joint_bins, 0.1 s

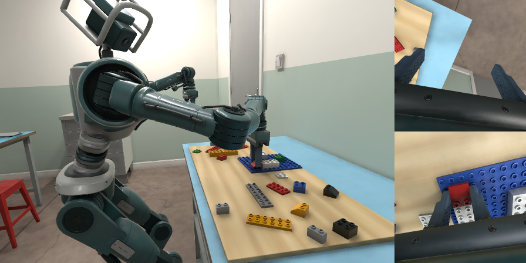R joints 69 37 -71 91 -107 96 60, 500 -181 42, 0 0 -100, 17 99 0, 31. L joints 82 68 -66 113 -86 106 -135, 398 320 183, 0 0 -100, 0 100 0, 110. Torso joints 339. Base. Camera 80 -852 325, 28 94 -21, 95 -30 -5

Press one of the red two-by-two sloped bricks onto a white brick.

128 129 128 130 128 128 129 0 128 128 128 128 128 128 128 255 128 128 128 128
